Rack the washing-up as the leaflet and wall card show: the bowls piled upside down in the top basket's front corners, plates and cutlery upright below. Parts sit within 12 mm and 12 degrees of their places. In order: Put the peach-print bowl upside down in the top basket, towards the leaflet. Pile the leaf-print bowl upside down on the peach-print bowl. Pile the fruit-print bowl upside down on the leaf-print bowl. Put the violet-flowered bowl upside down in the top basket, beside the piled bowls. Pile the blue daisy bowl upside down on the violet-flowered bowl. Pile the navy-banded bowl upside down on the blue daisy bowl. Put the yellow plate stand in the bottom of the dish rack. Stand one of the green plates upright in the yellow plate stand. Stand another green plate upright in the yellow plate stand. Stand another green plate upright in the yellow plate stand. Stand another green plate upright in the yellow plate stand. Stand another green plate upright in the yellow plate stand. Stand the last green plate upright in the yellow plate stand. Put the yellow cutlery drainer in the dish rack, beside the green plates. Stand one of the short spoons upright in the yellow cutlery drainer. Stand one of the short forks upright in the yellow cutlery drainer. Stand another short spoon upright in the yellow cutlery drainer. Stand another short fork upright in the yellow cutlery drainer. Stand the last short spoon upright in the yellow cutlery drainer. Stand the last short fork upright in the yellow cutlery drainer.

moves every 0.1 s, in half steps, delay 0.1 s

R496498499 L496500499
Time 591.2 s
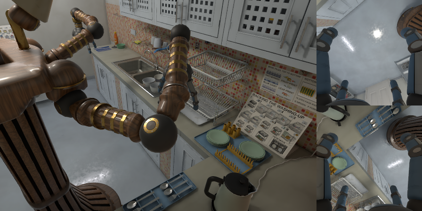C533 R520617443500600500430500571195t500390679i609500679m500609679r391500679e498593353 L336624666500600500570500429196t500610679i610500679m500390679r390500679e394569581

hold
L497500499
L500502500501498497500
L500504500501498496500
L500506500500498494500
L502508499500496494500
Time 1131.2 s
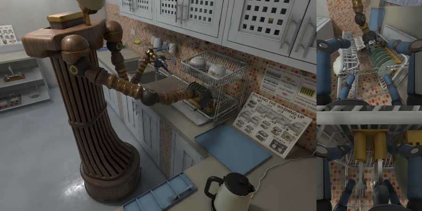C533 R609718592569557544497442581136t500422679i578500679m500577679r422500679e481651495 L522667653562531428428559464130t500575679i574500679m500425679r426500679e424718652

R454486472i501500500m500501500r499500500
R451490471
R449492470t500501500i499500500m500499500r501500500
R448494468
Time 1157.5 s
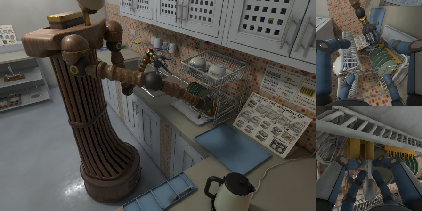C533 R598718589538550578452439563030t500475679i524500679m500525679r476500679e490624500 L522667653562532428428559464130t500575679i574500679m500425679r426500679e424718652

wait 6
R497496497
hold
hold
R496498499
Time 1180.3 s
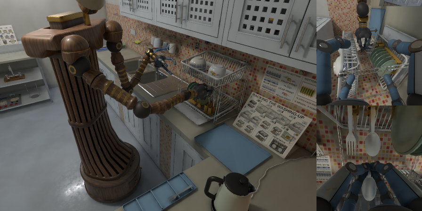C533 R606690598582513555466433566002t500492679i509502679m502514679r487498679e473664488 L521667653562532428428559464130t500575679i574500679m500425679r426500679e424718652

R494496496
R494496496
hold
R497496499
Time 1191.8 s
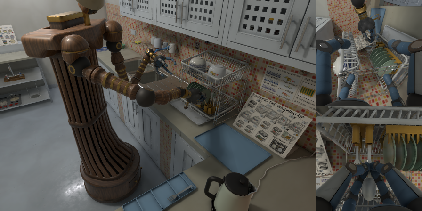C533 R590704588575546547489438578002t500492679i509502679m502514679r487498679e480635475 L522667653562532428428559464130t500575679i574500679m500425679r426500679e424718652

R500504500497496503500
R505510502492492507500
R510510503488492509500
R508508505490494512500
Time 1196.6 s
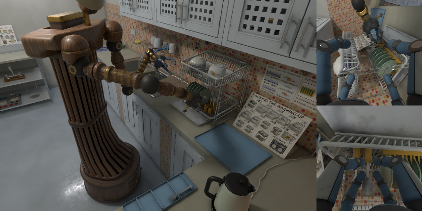C533 R586716585564562545492446584034t500473679i527500679m500527679r473500679e486621482 L521667653562532428428559464130t500575679i574500679m500425679r426500679e424718652

R497498503
hold
hold
hold
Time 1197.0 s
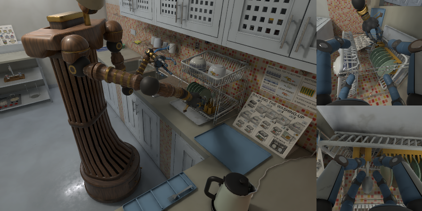C533 R586716586564561545492446584034t500473679i527500679m500527679r473500679e486621481 L522667653562532428428559464130t500575679i574500679m500425679r426500679e424718652

R499498496
hold
hold
hold
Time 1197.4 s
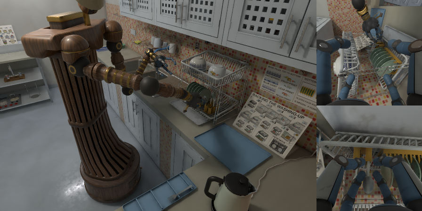C533 R587717585564561546492446584034t500473679i527500679m500527679r473500679e486621481 L522667653562532428428559464130t500575679i574500679m500425679r426500679e424718652

R477486485500502500500
R458474473498506505500t500497500i503500500m500503500r497500500
R463466469496512512500t500492500i508500500m500508500r492500500
R471464474492518518500t500498500i502500500m500502500r498500500
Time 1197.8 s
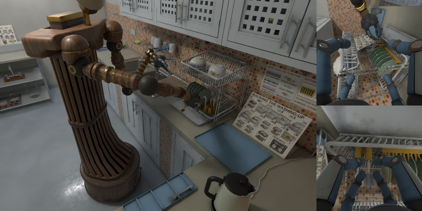C533 R581712581564565542498447585039t500470679i529500679m500529679r471500679e484614477 L521667653562532428428559464130t500575679i574500679m500425679r426500679e424718652

R478462476489522523500t500494500i506500500m500506500r494500500
R479462478490524525500t500498500i502500500m500503500r497500500
R480460473489526528500t500492500i508500500m500508500r492500500
R480460473489526528500t500498500i502500500m500502500r498500500
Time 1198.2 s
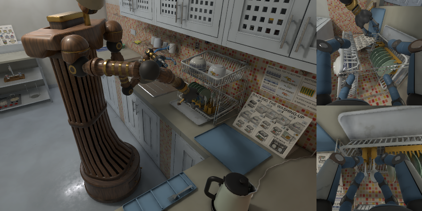C533 R576705575557578525522455587050t500465679i535500679m500535679r465500679e486593484 L522667653562531428428559464130t500575679i574500679m500425679r426500679e424718652

R482458475489524528500t500494500i507500500m500506500r494500500e502452529
R482464479490522525500t500491500i510500500m500510500r490500500e502482516
R486478486494514517500t500485500i515500500m500515500r485500500
Rt500483500i518500500m500518500r482500500
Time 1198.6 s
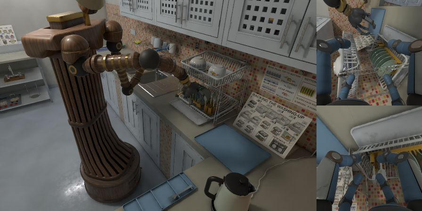C533 R572698570547588513542466584070t500454679i545500679m500545679r455500679e486586487 L521667653562532428428559464130t500575679i574500679m500425679r426500679e424718652

Rt500486500i515500500m500515500r485500500
hold
hold
hold
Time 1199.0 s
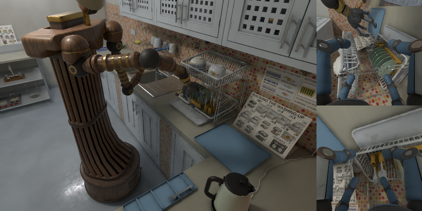C533 R572698570546588512542467584099t500441679i559500679m500559679r441500679e486585487 L521667653562532428428559464130t500575679i574500679m500425679r426500679e424718652

hold
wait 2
R505516509506494487500t500506500i495500500m500494500r505500500
R515532518510486475500t500512500i489500500m500488500r511500500
R516536522513482472500t500512500i488500500m500487500r512500500
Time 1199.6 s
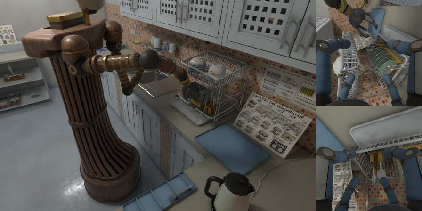C533 R575702573553583517535460585089t500446679i556500679m500555679r444500679e487590486 L521667653562532428428559464130t500575679i574500679m500425679r426500679e424718652

R515536524514480469500t500513500i488500500m500487500r512500500
R515536522514480469500t500513500i488500500m500487500r512500500
R512534521514482469500t500513500i488500500m500487500r512500500
R513532519515482471500t500513500i488500500m500487499r512500500
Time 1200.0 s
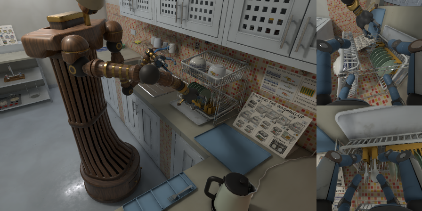C533 R579709578565568533513447584057t500462679i541500679m500539680r459500679e485610478 L522667653562532428428559464130t500575679i574500679m500425679r426500679e424718652

R515530518515484471500t500511500i488500500m500487499r512500500e473624467
R519528518512486474500t500506500i489500500m500494500r511500500e475612484
R521526518510488481500t500504500i495500500m500495500r505500500
R523520515506494487500t500502499i498500499m500498499r502500499
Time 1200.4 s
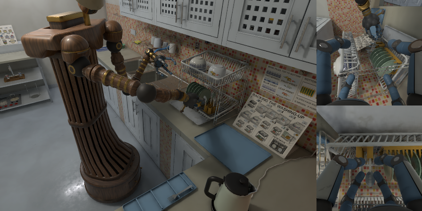C533 R584715584571554546494440579037t500472679i529500679m500529679r471500679e481632474 L521667653562532428428559464130t500575679i574500679m500425679r426500679e424718652

R523516515504498492500t500505498i495500497m500493497r505500497
R523512517t500500499i498500500m500499500r502500500
R520510514t500499501
R509504507t500498501
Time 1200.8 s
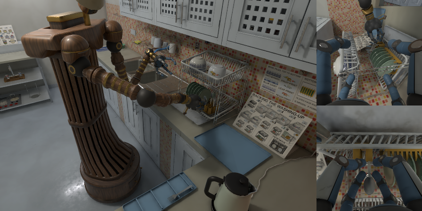C533 R590719587572551547492439579032t500474678i527500678m500526678r473500678e481638479 L522667653562532428428559464130t500575679i574500679m500425679r426500679e424718652

R501498502
hold
hold
R503496503
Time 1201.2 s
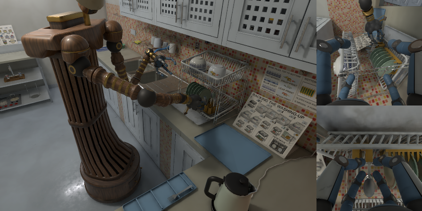C533 R590719588572551547492439578033t500473679i527500679m500527679r473500679e481638480 L521667653562532428428559464130t500575679i574500679m500425679r426500679e424718652

R512496509499498498500
R514494510
R513492508
R511490507501500497500
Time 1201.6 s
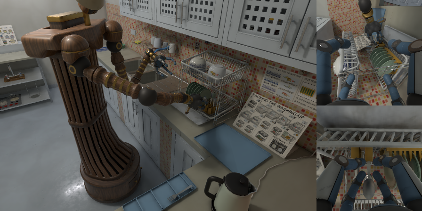C533 R593718590572550548490439579033t500473679i527500679m500527679r473500679e483637483 L522667653562532428428559464130t500575679i574500679m500425679r426500679e424718652

R511490507
hold
hold
hold
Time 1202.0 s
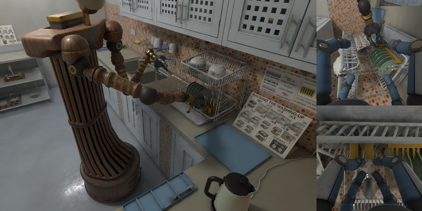C533 R595717591572549548490439578033t500474679i527500679m500527679r473500679e483638485 L522667653562532428428559464130t500575679i574500679m500425679r426500679e424718652

Rt500502499i498500499m500498499r502500499
Rt500506497i491500496m500491496r509500496
Rt500502499i497500499m500497499r503500499
Rt500505498i491500496m500492496r508500496
Rt500508496i487500494m500487494r513500494
Rt500511495i484500492m500484492r516500492
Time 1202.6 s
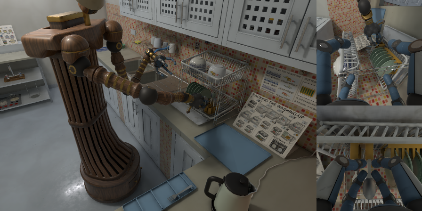C533 R595717591572549548490439578022t500478677i520500676m500520676r480500676e483638485 L522667653562532428428559464130t500575679i574500679m500425679r426500679e424718652

Ri489500494m500488494r512500494
Rt500491505i513500507m499513507r487501507
Rm498516508r484502508
Rm498517508r482502508
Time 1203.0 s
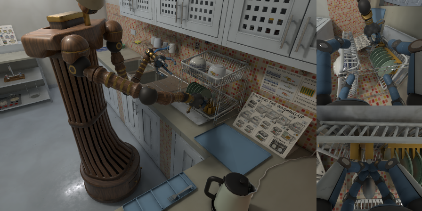C533 R595717591572549548490439578016t500482676i515499674m500517676r483499675e483638485 L521667653562532428428559464130t500575679i574500679m500425679r426500679e424718652

Rm500505502r494501502
Rm500499499r501500499
R497498499m501496498r504500498
R499500498
R500500500
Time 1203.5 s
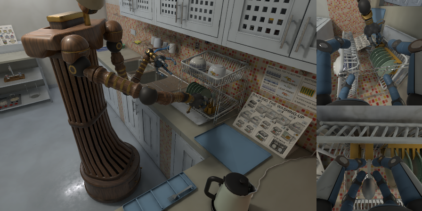C533 R595718591572549548490439578031t500475679i524500679m500526679r474500679e483638485 L521667653562532428428559464130t500575679i574500679m500425679r426500679e424718652

R502500499
R502500499
R500500500
hold
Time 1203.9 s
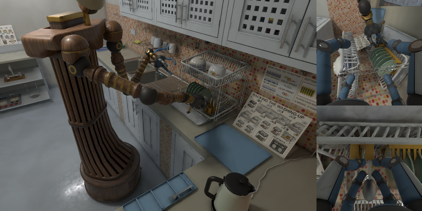C533 R596718591572549548490439578030t500475679i524500679m500525679r475500679e483638486 L522667653562532428428559464130t500575679i574500679m500425679r426500679e424718652

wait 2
Rt500503500i497500500m500497500r503500500
Rt500505500i495500500m500495500r505500500
R497496497m500495500
Rt500505500i494500500m500494500r505500500
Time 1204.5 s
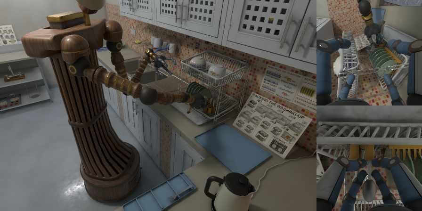C533 R596718591572549548490439578022t500479679i521500679m500521679r478500679e483638486 L522667653562532428428559464130t500575679i574500679m500425679r426500679e424718652

Rt500505500i494500500m500494500r505500500
R497498499t500505500i494500500m500494500r505500500
Rt500505500i494500499m500494499r505500500
Rt500505500i494500499m500499499r501500499
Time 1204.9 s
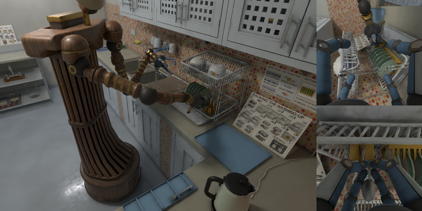C533 R596718591572549548490439578012t500485679i515500679m501517680r482500680e483638485 L521667653562532428428559464130t500575679i574500679m500425679r426500679e424718652

Rt500505500i494500500r500500499
Rt500505500
Rt500506500i494500500
Rt500502499i496500498m499497499r503500499
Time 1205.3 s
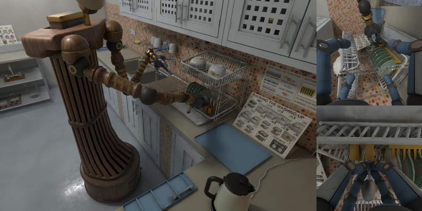C533 R596718591572549548490439578008t500489680i511501681m501517679r482500679e483638485 L522667653562532428428559464130t500575679i574500679m500425679r426500679e424718652

Rt500504497i493499495m499493497r506500497
Rm499494497
Ri494499496
R496498499t500502498r504501498
hold
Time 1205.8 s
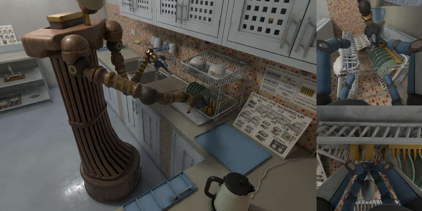C533 R596718591572549548490439578006t500490679i511502679m501516679r483499678e483638485 L522667653562532428428559464130t500575679i574500679m500425679r426500679e424718652

R497498499
hold
Rt500503499
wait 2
R498492501498502505500t500505497i491498495m499493496r507501496
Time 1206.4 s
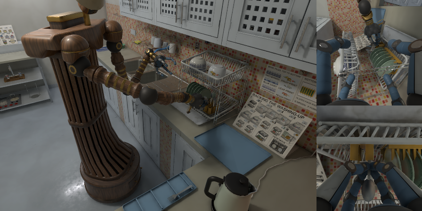C533 R596718591572549548490439578006t500490679i511502679m501516679r483499678e483638486 L521667653562532428428559464130t500575679i574500679m500425679r426500679e424718652

R501484504495504508500m499492496r508501496
R502482506493504509500t500506497i490498495m499491496
R499484504493504509500t500505497m499492496
R498480501496504506500t500506497i489498494m499491495r508502496
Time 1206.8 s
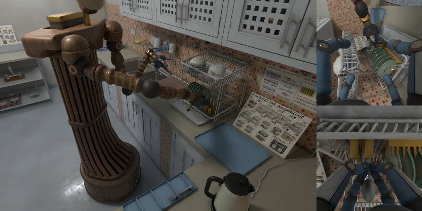C533 R596716592570556544496442581005t500490678i510502679m501515679r484498678e488627491 L522667653562532428428559464130t500575679i574500679m500425679r426500679e424718652

R496480495498504501500t500507496i488498493m499490494r509502495
R492484495t500506497i489498494m499491495r508502496
R492484496499502498500t500505497i491498495m499492496r507502497e503490503
R495488498
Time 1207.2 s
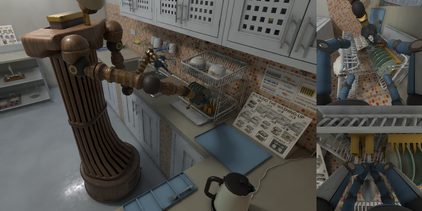C533 R596712591571556541498443582005t500490678i510502679m501515678r484498678e488623490 L521667653562532428428559464130t500575679i574500679m500425679r426500679e424718652

Rr507503497
Rr507502496
hold
R497496497t500506497i489498494m499490495r508502496
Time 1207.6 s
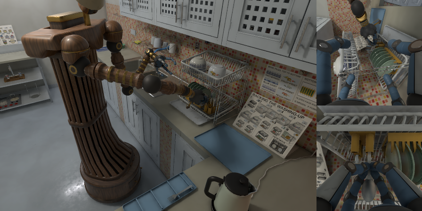C533 R596712592571556541498443582005t500490678i510502679m501515678r485498678e488622490 L522667653562532428428559464130t500575679i574500679m500425679r426500679e424718652

R494494496499496498500t500509495i485498491m499487492r512502493
R492490495499492498500m499486492
R491488493498492501500
R491486493498494501500
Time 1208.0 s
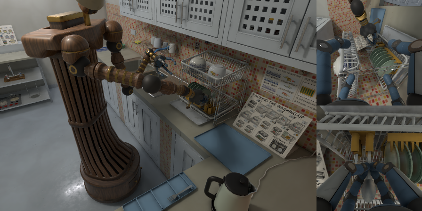C533 R595710591570557544494444582004t500491678i510502679m501514678r485498677e488620488 L522667653562532428428559464130t500575679i574500679m500425679r426500679e424718652

R492486496500496500500t500509494i484498490m499486492r513503493
R493490498t500509495i485498491m499487493r512503494
R496492499
hold
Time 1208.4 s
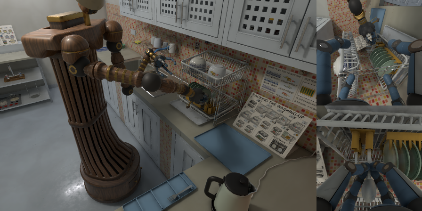C533 R594708591569557545493444582004t500491678i510502679m501514678r485498678e488618487 L521667653562532428428559464130t500575679i574500679m500425679r426500679e424718652

Rm499486492
hold
R497496499
R492490496503500497500
R488484491505500492500
R487484488505500492500t500509494i484498490r513503492
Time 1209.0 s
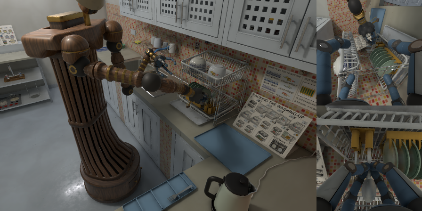C533 R593707590570555546492443582004t500491678i510502679m501514678r486498678e486621484 L522667653562532428428559464130t500575679i574500679m500425679r426500679e424718652

R487486492507498491500r513502492
R484486491510498486500t500508495i485498491r512502493
R479486489512500481500t500509495i484498491
R477484485515500477500t500511494i482498489m499484491r514502492
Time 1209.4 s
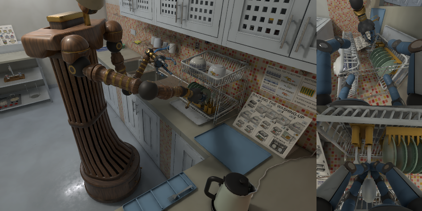C533 R590704588574546549486439578004t500491678i510502679m501514678r486497677e480633474 L522667653562532428428559464130t500575679i574500679m500425679r426500679e424718652

R477484485516500475500t500512493i480498487m499482489r516503490
R481478488516500473500t500513492i479498486m499481488r517503489
R484470491518500472500e432618489
R487464492518500474500e432614501
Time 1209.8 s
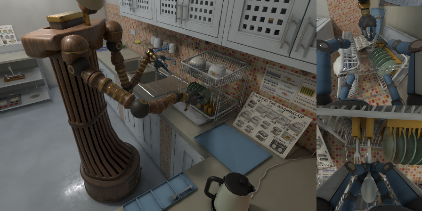C533 R587699586580527553475435571003t500492678i509502679m501514678r486498677e467657468 L521667653562532428428559464130t500575679i574500679m500425679r426500679e424718652

R488460496518500474500t500512492
R490458495516500475500
R496458495515500476500
R510466505510500481500
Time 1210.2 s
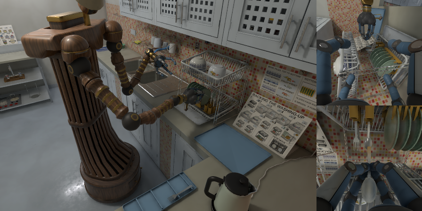C533 R585689585583506555463432563003t500492678i509502679m501514678r486498677e454678472 L521667653562532428428559464130t500575679i574500679m500425679r426500679e424718652

R525478516507500489500
R532486523
R533494522
R533496520502502499500
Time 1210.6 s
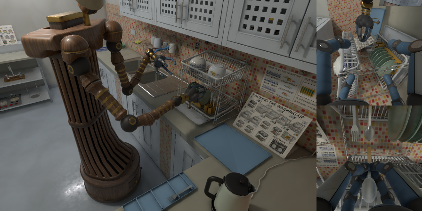C533 R592685589583498555458432561003t500492678i509502678m501514678r486498677e456682481 L522667653562532428428559464130t500575679i574500679m500425679r426500679e424718652

R528500519
R517500511
hold
Rt500510494i482498489m499484490r514503492
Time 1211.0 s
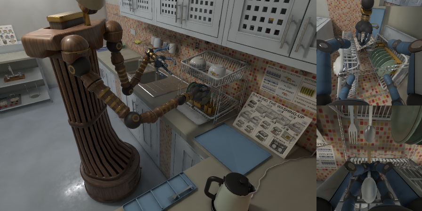C533 R597686592584498555459432561003t500492678i509502678m501514678r486497677e458683487 L522667653562532428428559464130t500575679i574500679m500425679r426500679e424718652

Rt500508495i485498491m499487492r511503494
hold
hold
R498496501
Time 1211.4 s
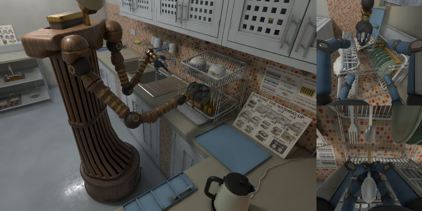C533 R597685592584498555459432561004t500491678i509502679m501514678r486498677e458683487 L521667653562532428428559464130t500575679i574500679m500425679r426500679e424718652

hold
hold
hold
R500494500494498506500
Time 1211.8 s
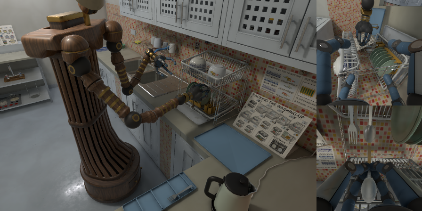C533 R597685592584498555459432561004t500491678i509502679m501514678r486498677e458683487 L521667653562532428428559464130t500575679i574500679m500425679r426500679e424718652

R503494503488498513500e555414459
R506498500486498516500t500509495m499486492r512502493
R504504501488498515500t500511494i482498489m499484491r514502492
R501504497491500512500t500512493i480498487m499482489r516503490
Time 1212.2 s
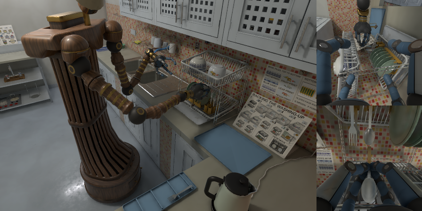C533 R599686593583511555465433566004t500491678i509502679m501514678r486497677e468665479 L522667653562532428428559464130t500575679i574500679m500425679r426500679e424718652

R497504497495500508500t500513492i479498486m499481488r517503489
R492500496t500510494i482498489m499484491r514503492
R491500493t500509494i484498490m499486492r512503493
R491500493t500508495i485498491m499487493r511503494
